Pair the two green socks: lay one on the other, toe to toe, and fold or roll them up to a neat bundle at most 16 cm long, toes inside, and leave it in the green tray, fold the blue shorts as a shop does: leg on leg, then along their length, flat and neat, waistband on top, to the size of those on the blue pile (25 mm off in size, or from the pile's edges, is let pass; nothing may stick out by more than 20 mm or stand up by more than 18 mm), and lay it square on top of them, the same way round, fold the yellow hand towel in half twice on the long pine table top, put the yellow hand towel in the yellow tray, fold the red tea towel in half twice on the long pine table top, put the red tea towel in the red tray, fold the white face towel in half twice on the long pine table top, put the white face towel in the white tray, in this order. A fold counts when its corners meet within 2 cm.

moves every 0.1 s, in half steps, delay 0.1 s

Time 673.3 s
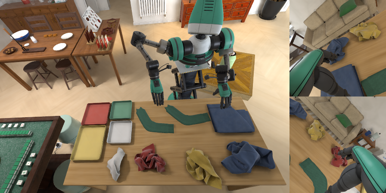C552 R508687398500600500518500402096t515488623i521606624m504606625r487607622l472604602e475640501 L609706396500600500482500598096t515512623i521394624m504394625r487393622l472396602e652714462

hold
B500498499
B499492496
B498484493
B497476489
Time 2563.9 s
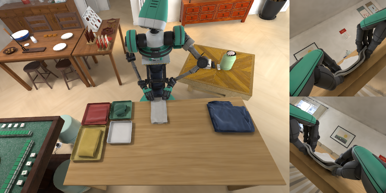C552 R494771456534561429526421444002t515539626i521559627m503554628r488548622l473549609e441733576 L520771455464562430528579555002t515468625i520450625m504451626r487453621l472451609e610707501

Lt502477492
Lt501476492i495512495
Li494511495m501508496
hold
Li497512495
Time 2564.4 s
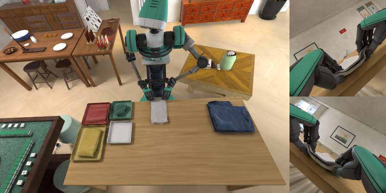C552 R494771456534561429526421444002t515540626i521559627m503554628r488548622l473549609e441733576 L520771455464562430528579555002t516468625i523451625m504451626r487453621l472451609e610707501

hold
hold
R499494498501500502500 L499494498
R499486496503500501500 L500488496502500499500
R499476492505500502500 L500476489504500499500
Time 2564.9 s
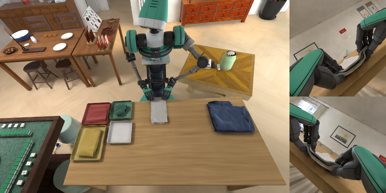C552 R494770456533562429526422444002t515539626i521559627m503554628r488548622l473549609e441733576 L520770455464562430528579555001t516467625i524451625m504451627r487453621l472451609e611707501

R500466487505500502500 L499464485506500498500
R498454484508500504500 L499454481509500495500e519464493
R499446481510500505500 L500446477509500495500e521460492
R499442479510500505500 L499442475509500495500e520460497
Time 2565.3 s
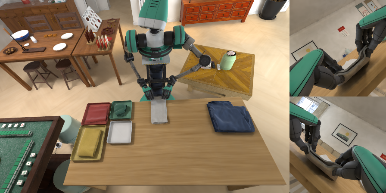C552 R494762453532566432528425440002t515539626i521559627m503554628r488548622l473549609e436733574 L520762452466566433530575559001t516467625i524452625m504451627r487453621l472451609e614702501

R499444479510500505500 L499444475511500496500e519462499
R499442479508500505500 L499442475511500496500e518460497
R500444478508500505500 L502442476509500495500e516462498
R500442477510500505500 L502442476509500495500e515462499
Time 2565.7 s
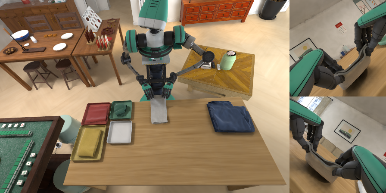C552 R494751449529572437531431435002t515539626i521558627m503554628r488548622l473549609e428733567 L520750447469572438533569564001t516467625i524452625m504451626r487453621l472451609e618693500

R499442475510500505500i499490497 L499444475509500497500e511462496
R499444475508500505500t501520493i499489496m501492496 L500444472509498497500
R500444472508502505500t501522493i499488496 L500444472511498494500
R500444472510502505500t502524492i499487496m501491496 L498444473511498494500
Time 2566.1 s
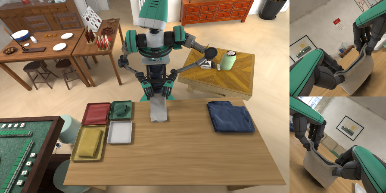C552 R494739444526577443533437430002t515539626i521558627m503554627r488548622l473549609e422734555 L520739441471577443534563569001t516467625i524452625m504451626r487453621l472451609e620685499

R500444472510504503500t502527491i499486495 L498444473509496495500
R500442472510504503500t502528489i499485494m501490495 L500444470509496495500e497458486
R500442472508502505500t502526491i499486495 L500444470509498497500e495456487
R500442472508502505500t502524492i498487496m501491496 L498442473509498497500e497458491
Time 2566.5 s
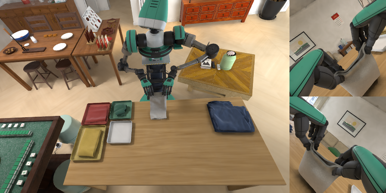C552 R494727438523582448533443425001t515540626i522558627m503554627r488548622l473549609e422735541 L520727435476582448535557574001t516467625i524452625m504452626r487453621l472451609e620678497

R498442473508502505500t502526491i498486495 L499444475509498495500e497460493
R499442475508500504500t502528489i498485494m502490495 L500442477509500495500e495458493
R500444477510500503500t502526491i499486495m502491496 L500444477509500497500e493458494
R500442477510500503500t502528489i499485494m501491495 L500444477509500497500
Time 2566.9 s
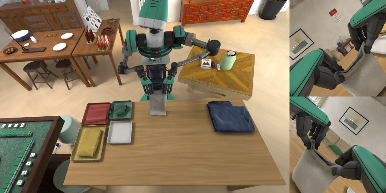C552 R494716432520586453534449421001t515540626i521558627m504553627r488547622l473549609e424733526 L520715430478586454536551578000t516467625i524452625m504452626r487453621l472451609e620669495

R500440478508500504500t502529489i499484494m501490495 L500442478507500495500
R500452483508500504500t501526491i498486495m500491496 L500450483507500495500
R500458487506500504500t502528490i498485495 L499458485506500498500
R499470492503500503500t501526491i498486495 L500470489504500499500
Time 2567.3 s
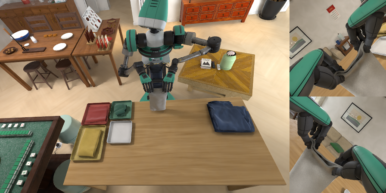C552 R494704428518589459535455418001t515540626i522558627m503553627r488547622l473549609e428728512 L520704426481589459537545581000t516467625i524452625m504452626r487453621l472451609e618661494

R500482494t501524492i499487495 L502480495
Rt501522493i499488496m502492496
Rt502524492i499487496 L500496500
Rt502526491i499486495m502491496
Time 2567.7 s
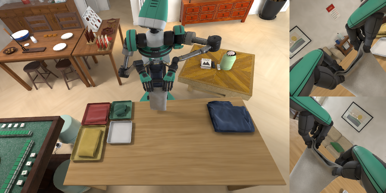C552 R494701427517590459535456418001t515540626i521558627m503553627r488547622l473549609e429726507 L520701425481590460538544581000t516467625i524452625m504452626r487453621l472451609e618658494

Rt502528489i499484494m501490495 L500500500
Rt501522493i499488496m500492496
Rt500518495i499490497m500493497 B496500500
B483500500
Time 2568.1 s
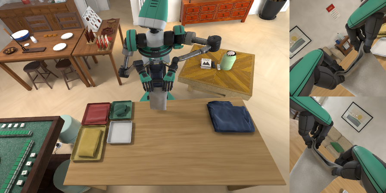C552 R494701427517590459535456418001t516539626i522558627m504553627r488547622l473549609e429726507 L520701425481590460538544581000t516467625i524452625m504452626r487453621l472451609e618658494

B468499501
B458499501
Rt501521494i499489496m501493496 B456499501
R498496507500500500500t500518495i499490497 B464499500
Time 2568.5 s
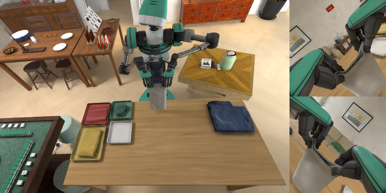C552 R494701441517590459536456418002t516539626i522558627m504553627r488547622l473549609e429726519 L520701439481590460538544581000t516467625i524452625m504452626r487453621l472451609e618658506

L502502493502500499500 B481499500
Rm500493497
Rt500519495
R500504489i499489496
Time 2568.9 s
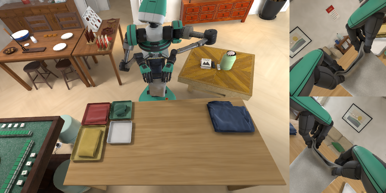C552 R494701449517590460536456418002t516539626i522558627m504554627r488547622l473549609e429726528 L520701446482590460537544582000t516467625i524452625m504452626r487453621l472451609e618658516

R500494506t500520494
Rt501522493i498488496m501492496
Rt500518495i498490497m501493497
hold
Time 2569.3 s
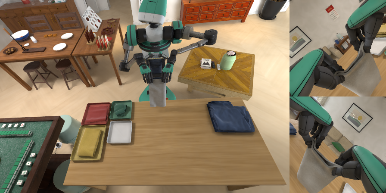C552 R494701449517590459536456418002t516539626i522558627m504554627r488547622l473549609e429726528 L520700447482590460538544581000t516467625i524452625m504452626r487453621l472451609e618658515

hold
hold
Rt501520494
Ri499489496m500493496
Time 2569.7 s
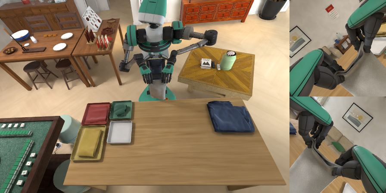C552 R494701448517590460536456417002t516539626i521558627m504553627r488547622l473549609e429726528 L520701446482590460538544582000t516467625i524452625m504452626r487453621l472451609e618658515

Rt501521493i499488496m501492496
Rt500519494i500490496m501493496
Rt501520494i500489496
R500500500t501521493
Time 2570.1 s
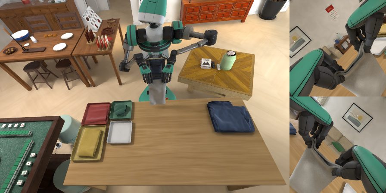C552 R494701448517590460536456418002t516539626i521558627m504553627r488547622l473549609e429726528 L520701446482590460538544582000t516467625i524452625m504452626r487453621l472451609e618658515

Rt500518495i499490497m500493497
hold
hold
hold
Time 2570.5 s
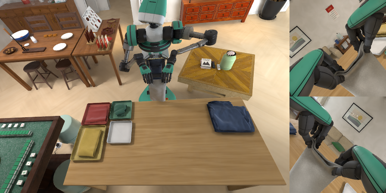C552 R494701448517590460536456417002t516539626i522559627m504554627r488547622l473549609e429726528 L520701446482590460538544582000t516467625i524452625m504452626r487453621l472451609e618658515

hold
hold
hold
hold
